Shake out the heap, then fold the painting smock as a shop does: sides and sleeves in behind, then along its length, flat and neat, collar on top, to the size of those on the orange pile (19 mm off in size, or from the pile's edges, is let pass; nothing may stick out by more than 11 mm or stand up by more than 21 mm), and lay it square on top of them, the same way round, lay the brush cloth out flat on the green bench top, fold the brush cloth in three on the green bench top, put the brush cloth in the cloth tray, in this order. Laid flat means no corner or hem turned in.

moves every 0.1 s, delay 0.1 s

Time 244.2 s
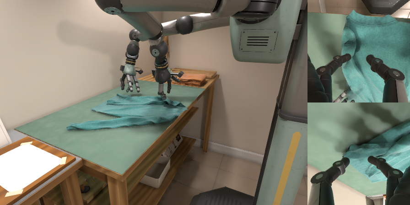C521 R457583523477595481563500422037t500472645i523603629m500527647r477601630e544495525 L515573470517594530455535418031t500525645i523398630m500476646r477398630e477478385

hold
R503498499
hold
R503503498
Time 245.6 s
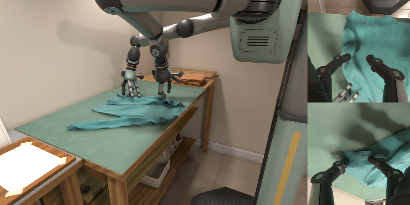C521 R458591520477595481563500422037t500472645i523603629m500527647r477601630e545499524 L515573470517594530455535418031t500525645i523398630m500476646r477398630e477478385

hold
Rt500505500m500495500
Rt500505500m500495500
Rt500505500m500495500
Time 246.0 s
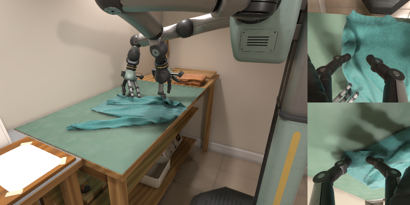C521 R458591520477595481563500422028t500476645i523603629m500522647r477601630e545499524 L515573470517594530455535418031t500525645i523398630m500476646r477398630e477478385

Rt500505500m500495500
Rt500505500m500495500
Rt500505500m500495500
Rt500505500m500494500
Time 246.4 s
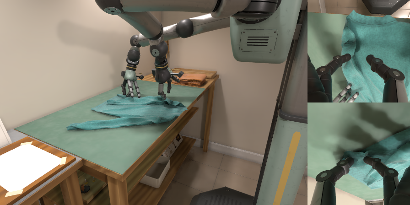C521 R458591520477595481563500422018t500482645i523603629m500517647r477601630e545499524 L515573470517594530455535418031t500525645i523398630m500476646r477398630e477478385

Rt500505500m500494500
Rt500505500m500494500
Rt500505500m500494499
Rt500505500m500494499
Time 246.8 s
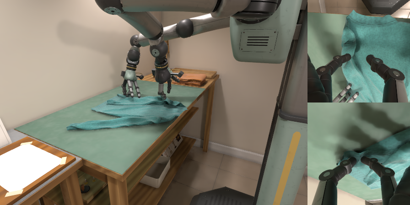C521 R458591520477595481563500422007t500487645i523603629m500511647r477601630e545499524 L515573470517594530455535418031t500525645i523398630m500476646r477398630e477478385

Rt500505500m500494500
Rt500505500m500495500
Rt500506500m500494500
Rm500492499
Rt500503499m500496498
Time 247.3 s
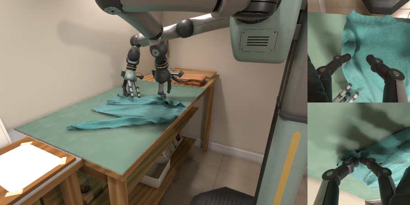C521 R458591520477595481563500422000t500490646i523603629m500508648r477601630e545499524 L515573470517594530455535418031t500525645i523398630m500476646r477398630e477478385

Rt500513494i500498502m500480490r500500499
Rt500524487i500494505m500465478r500497502
Rt500532479m500454464r500494505
Ri500494505r500494505
Rt500528481i500494505m500458466r500495503
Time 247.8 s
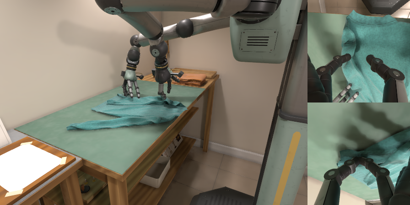C521 R458591521477595481563500422000t500495645i523599632m500504647r477596635e545499524 L515573470517594530455535418031t500525645i523398630m500476646r477398630e477478385

Rt500527482i500494505m500458467r500496503
R502497499i500493505
R500492498501500499500i500493505r500495503
R498488496502500498500r500498501
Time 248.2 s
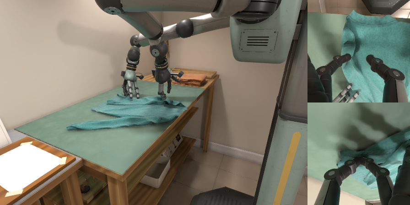C521 R458591520477595481563500422000t500496644i523593637m500504647r477591639e545499524 L515573470517594530455535418031t500525645i523398630m500476646r477398630e477478385

R497486495502500498500i500495503
R497486495i500498501r500497501
R498486496502500498500r500496502
R500488497i500498501r500495503
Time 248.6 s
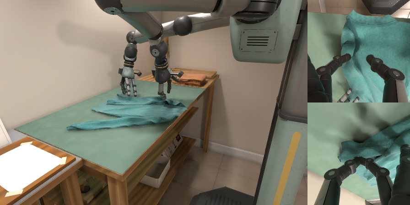C521 R455586519479596483563500422000t500496644i523586641m500504647r477588641e540496514 L515573470517594530455535418031t500525645i523398630m500476646r477398630e477478385

Ri500497502r500494503
R504498500t500506498i500499500m500488494r500498501
Ri500503498r500504498
Rt500506498i500505496m500489494r500508495
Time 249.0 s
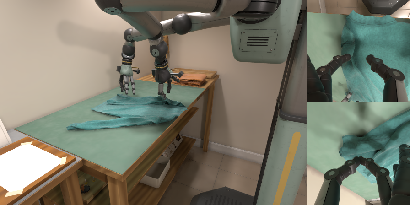C521 R454583518481597485563500422000t500496644i523585642m500504647r477581644e538494508 L515573470517594530455535418031t500525645i523398630m500476646r477398630e477478385

Rt500504498i500507495m500492496r500510494
Rt500504498i500508495m500493496r500509494
R505498499t500507497m500488494r500507495
Rt500510495i500502498m500482491r500503498
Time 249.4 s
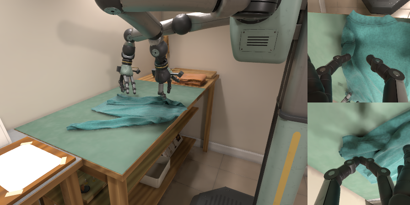C521 R454583518481597485563500422000t500494645i523592638m500505647r477591638e538494508 L515573470517594530455535418031t500525645i523398630m500476646r477398630e477478385

Rt500513493m500478488r500499500
Rt500512494i500499501m500480489r500497502
Rt500512494i500498502m500479489
Rt500513493i500496503m500477487r500498502
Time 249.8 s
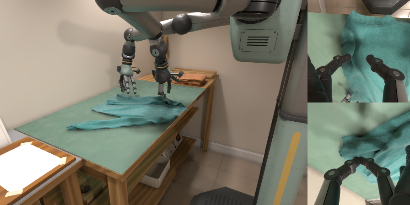C521 R454583518481597485563500422000t500495644i523594636m500505647r477592637e538494508 L515573470517594530455535418031t500525645i523398630m500476646r477398630e477478385

Ri500499501m500478487r500498502
Ri500499500
Rt500514493m500476486r500499500
Rt500515492i500500499m500474485
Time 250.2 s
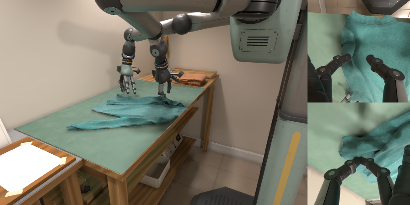C521 R454583518481597485563500422000t500496644i523592638m500505647r477591639e538494508 L515573470517594530455535418031t500525645i523398630m500476646r477398630e477478385

Ri500497502m500475485r500500499
Rt500514493i500497502m500476486r500498501
Rt500514492
Rm500475485
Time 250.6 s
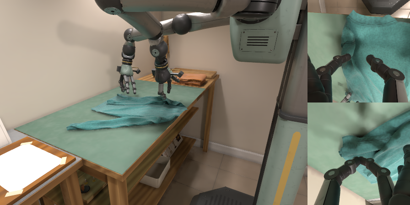C521 R454583518481597485563500422000t500496644i523589639m500505647r477589639e538494508 L515573470517594530455535418031t500525645i523398630m500476646r477398630e477478385

hold
Rt500516491m500473483
Ri500499501m500472483r500499501
Ri500498501
hold
Rm500473483
hold
hold
Rm500472483
hold
hold
Rm500473483
hold
hold
Rm500472483
hold
hold
Rm500473483
hold
hold
Rm500472483
hold
hold
Rm500473483
hold
hold
Rm500472483
hold
hold
Rm500473483
hold
hold
Rm500472483
hold
hold
Rm500473483
hold
hold
Rt500516491m500472483
hold
hold
Rm500473483
hold
hold
Rm500472483
hold
Rr500499500
Rm500473483
hold
Rm500472483r500501500
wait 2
Rm500473483
hold
Rm500472483
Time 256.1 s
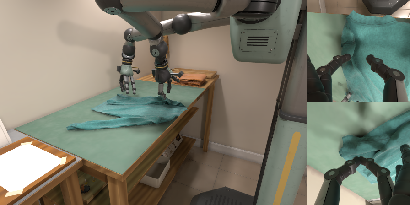C521 R454583518481597485563500422000t500496644i523586641m500505647r477587641e538494508 L515573470517594530455535418031t500525645i523398630m500476646r477398630e477478385

hold
hold
Rm500473483
hold
Rm500472483
hold
hold
Rm500473483
hold
Rm500472483
hold
hold
Rm500473483
hold
Rm500472483
hold
hold
Rm500473483
hold
Rm500472483
hold
hold
Rm500473483
hold
Rm500472483
hold
hold
hold
Rm500473483
hold
Rm500472483
Rm500472482
Rm500472483
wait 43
B500503500
B500513500
B500526500
B500532500
